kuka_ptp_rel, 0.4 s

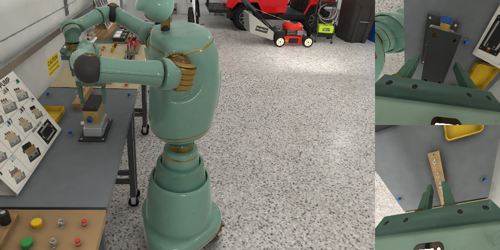R joints 126 54 -116 110 -106 97 -55, 465 -270 1013, 0 0 -100, 98 -22 0, 22. L joints 110 17 -97 111 -112 100 -39, 390 16 994, 0 0 -100, 98 -21 0, 79. Torso joints 296. Base. Camera 331 1276 1567, -24 -84 -49, -97 25 4

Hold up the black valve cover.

R: PTP_REL {A1 -0.02, A2 -0.01, A3 -0.01, A4 -0.05, A5 0.01, A6 -0.01, A7 -0.04}
L: PTP_REL {A1 0.02, A2 -0.02, A3 -0.01, A4 -0.19, A5 0.10, A6 0.04, A7 -0.19}
L: GRIP(32.7)
